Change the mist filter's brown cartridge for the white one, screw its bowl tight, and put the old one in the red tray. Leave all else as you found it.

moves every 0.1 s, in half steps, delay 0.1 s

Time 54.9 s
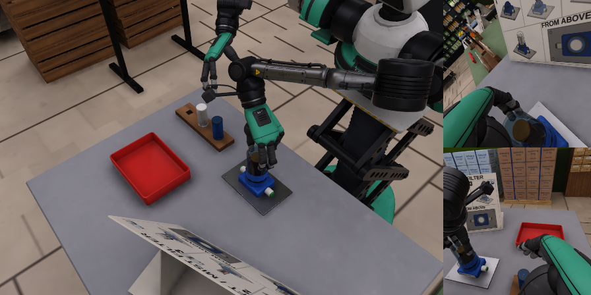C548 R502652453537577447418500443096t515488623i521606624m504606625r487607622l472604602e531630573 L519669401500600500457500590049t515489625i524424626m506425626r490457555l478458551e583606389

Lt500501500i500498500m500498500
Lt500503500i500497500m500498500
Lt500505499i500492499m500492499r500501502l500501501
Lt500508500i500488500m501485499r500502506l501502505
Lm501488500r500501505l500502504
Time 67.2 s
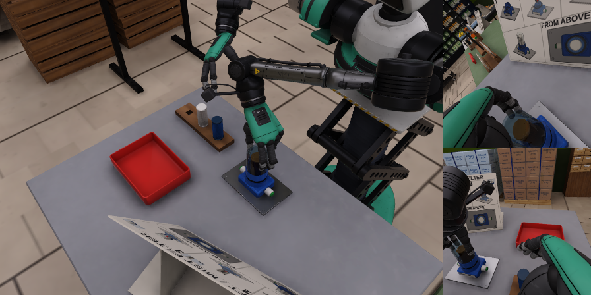C548 R502652453537577447418500443096t515488623i521606624m504606625r487607622l472604602e531630573 L518669401500600499458501591059t516492624i523418625m506418625r490458557l478458551e583607389

Lt500504500i500493500m501494500r500501504l501502506
Li500499500r500499505l500501504
Lt500499500r500501505l501501504
L500500500502504501500l500500502
L499504502502518501500r500500502
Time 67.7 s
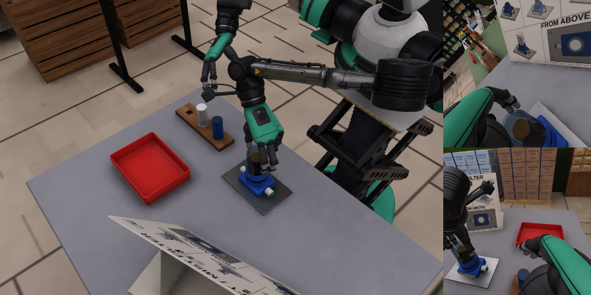C548 R502652453537577447418500443096t515488623i521606624m504606625r487607622l472604602e531630573 L518669401500600500458500591073t515498624i524409625m507409625r490460564l479461559e583607389

L499504502500538500500r500500501l500500501
L499502502500566500500e531478471
L500500500500586500500
L501500498500596500500
L501500498500596500500e561486442
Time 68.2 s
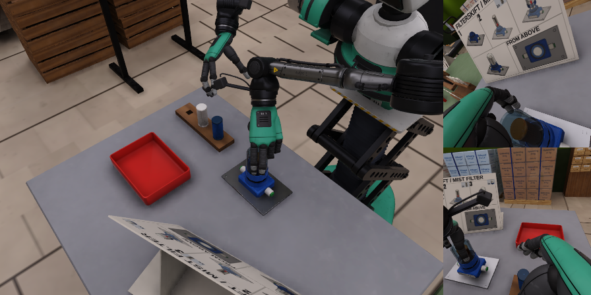C548 R502652453537576447418500443096t515488623i521606624m504606625r487607622l472604602e531630573 L518670401500600500510500599073t515497624i524409625m507409625r490460566l479461560e589603383

L501500498500596500500
L502498501500596500500
L502500501502596501500e570518442
L500498500502596501500
L501498498503596500500e562530453
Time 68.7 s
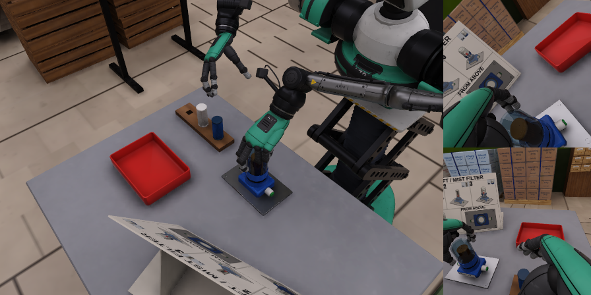C548 R502652453537576447418500443096t515488623i521606624m504606625r487607622l472604602e531629573 L518670401500600499584500554073t515497624i524409625m507409625r490460566l479461560e606603368

L500498500503596500500
L500498500502592501500
L500500497502588501500
L497500497503588500500
L497500497503588500500e485566490
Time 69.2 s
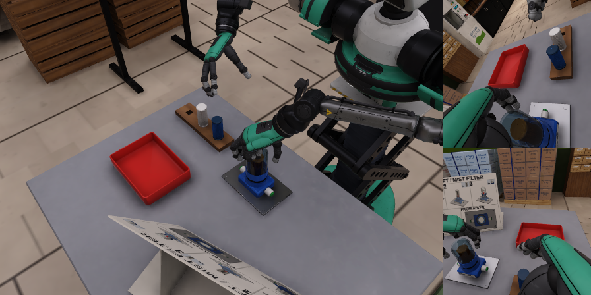C548 R502652453537577447418500443096t515488623i521606624m504606625r487607622l472604602e531629573 L518670401500600499596499472073t515497624i524409625m507409625r490460566l479461560e617613359

L498500499503590500500
L500502500501594498500
L500498500501598498500
L502502501501596498500e430524537
L500500503503578500500
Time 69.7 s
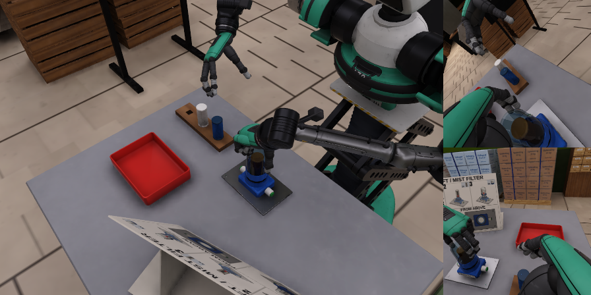C548 R502652453537577447418500443096t515488623i521606624m504606625r487607622l472604602e530630573 L518670400500600499542499409073t515497624i524409625m507409625r490460566l479461560e608627360

L499498504503554500500
L500502503501528498500
L500500500498510499500
hold
hold
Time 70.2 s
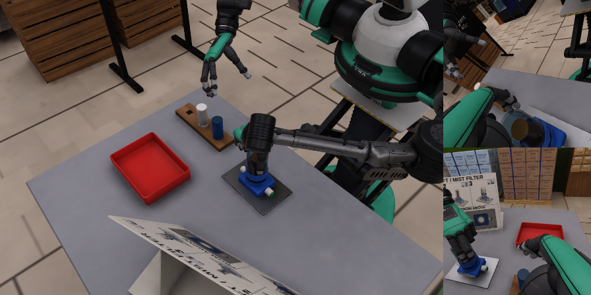C548 R502652453537577447418500443096t515488623i521606624m504606625r487607622l472604602e531630573 L517670401500600500509500400073t515497624i524409625m507409625r490460566l479461560e598629366

Lt500497500i500503500m500502500
Lt500493500i500506500m500505500
Li500506500
Lt500494500i500506500m500505500
Lt500495500i500506500m500505500
Lt500495500i500505500m500505500
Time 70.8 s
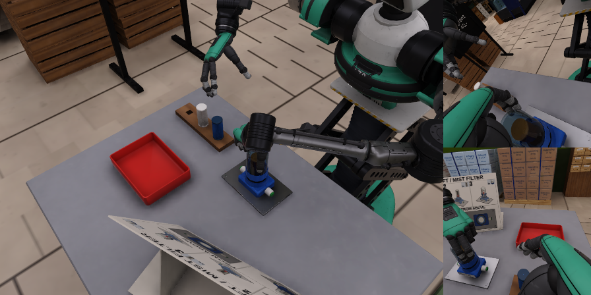C548 R502652453537577447418500443096t515488623i521606624m504606625r487607622l472604602e531630573 L517670401500600500509500400059t515490624i524416625m506415625r490460566l479461560e598629366

Lt500496500i500505500m500505500
Lt500501500i500505500m500505500
Li500500501m500505500
Lt500496500i500501500m500502500
Lt501477497i499509499m500509498r500500498l500499498
Lt503461490i498519496m499516495r500500497l501500497
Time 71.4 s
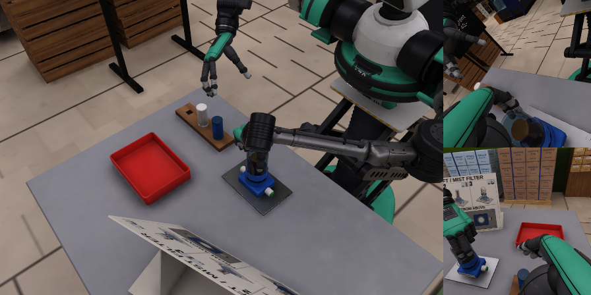C548 R502652453537577447418500443096t515488623i521606624m504606625r487607622l472604602e531630573 L517670401500600500509500400052t515489624i524421626m506421626r490460566l479461560e598629366

Lt504454485i498522495m499521493
Lt504456486i498523495r500500497l501500497
L500498503500494500500t504455484i498525494m500523492r500500497
L500498503500486500500l500500498
L502498501500476500500r500500497l500500498
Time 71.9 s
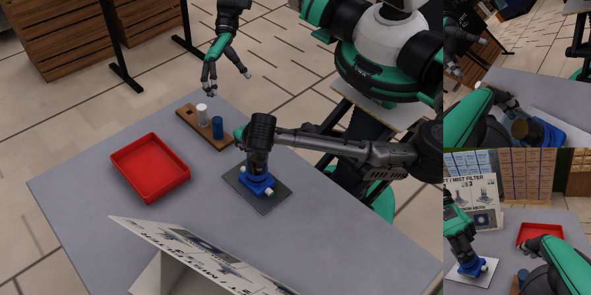C548 R502652453537577447418500443096t515488623i521606624m504606625r487607622l472604602e531630573 L517670401500600500513500401048t515485624i524422625m506423625r490460561l479461555e598629366

L500498500500468500500e527492481
L499498502502464501500r500499497l500499498
L499498502502462501500
L499498502500462500500
L500498500500462500500t507454484r499499499l500499499
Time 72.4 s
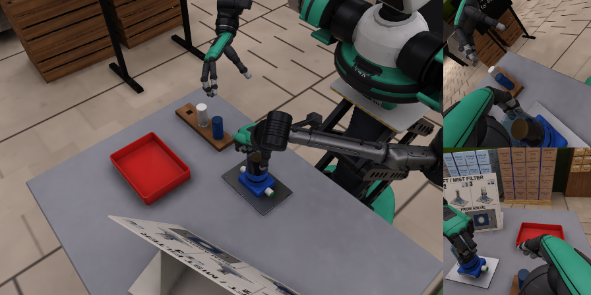C548 R502652453537577447418500443096t515488623i521606624m504606625r487607622l472604602e531630573 L517670401500600500542500409048t514485624i524423625m507423625r490459558l479460553e605628362

L500498500502462501500e530484487
L500498500502462501500
L500498500500462500500r500499499l500499499
L499498502500462500500
L499498502500462500500
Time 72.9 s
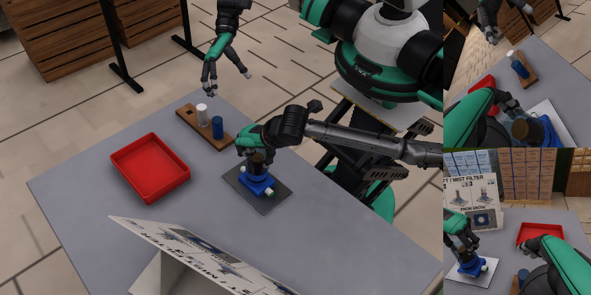C548 R502652453537577447418500443096t515488623i521606624m504606625r487607622l472604602e531630573 L517670401500600500570500429048t515485624i524423625m507423625r490458557l478458552e612624359

L500498500502462501500
L500498500500462503500
L500496503499462502500e513472501
L499496502500462500500
L500498500500464500500
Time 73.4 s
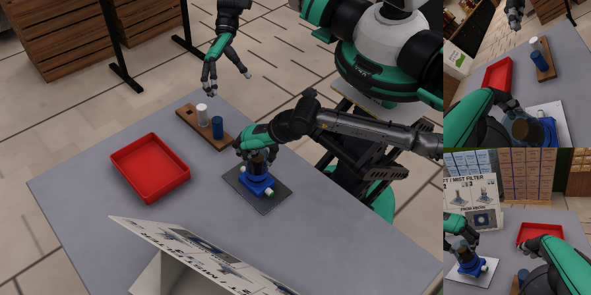C548 R502652453537577447418500443096t515488623i521606624m504606625r487607622l472604602e531629573 L517670401500600500591500458048t515485624i524423625m506423625r490458556l478458551e616619358

L500496500500462500500
L500496500500462500500e500472506
L500496500500462500500
L500496500499462502500
L500496500499462502500
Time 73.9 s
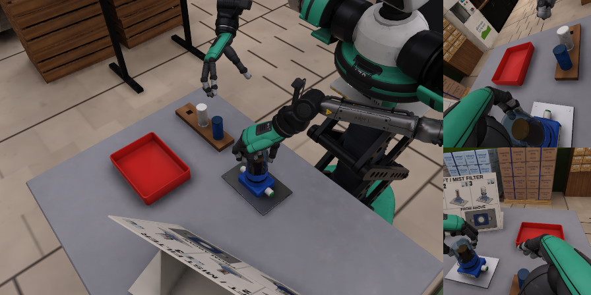C548 R502652453537577447418500443096t515488623i521606624m504606625r487607622l472604602e531630573 L518670400500600500600500491048t515485624i524423625m506423625r490458556l478458551e617613359

L500494500500462500500
L498494499500462500500
L498494499500462500500
L500494500499462502500e484478515
L498494499499462502500
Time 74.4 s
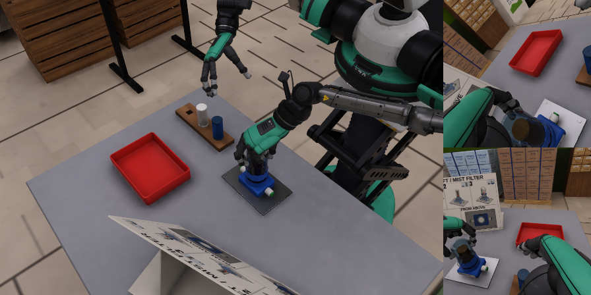C548 R502652453537577447418500443096t515488623i521606624m504606625r487607622l472604602e531630573 L518670400500600500597500525048t515486624i524423625m506423625r490458556l478458551e614610361

L500494500500462500500
L499494502500462500500
L499494502500462500500
L499494502500462500500t507454483m499521493r500499499
L500494500500462500500e473484524
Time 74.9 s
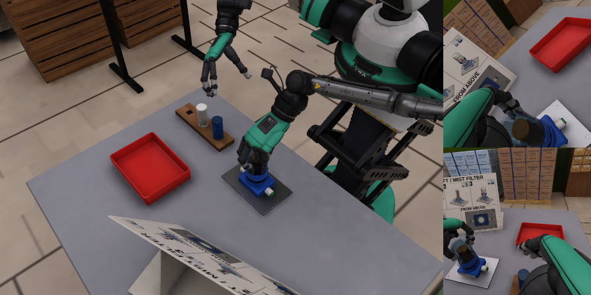C548 R502652453537577447418500443096t515488623i521606624m504606625r487607622l472604602e531630573 L518670401500600500582500557048t515486624i524423625m506423625r490458556l478458551e608606366

L500492500499462502500
L500492500498462499500
L499492502498462499500
L499494502500462500500
L500494500500462500500
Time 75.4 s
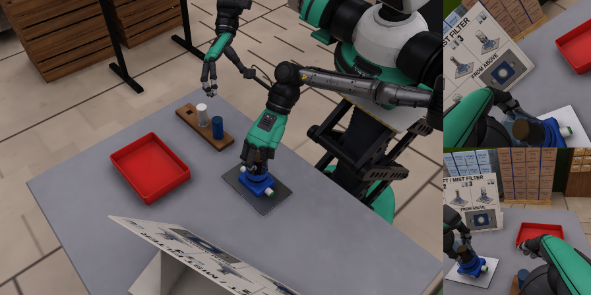C548 R502652453537577447418500443096t515488623i521606624m504606625r487607622l472604602e531630573 L518670401500600500558500581048t516486624i524422625m505423625r490457556l478458551e601604371

L500494500500462500500
L500492500500462500500e475494526
L500492500500462500500
L500494500500462500500
L500494500500462500500
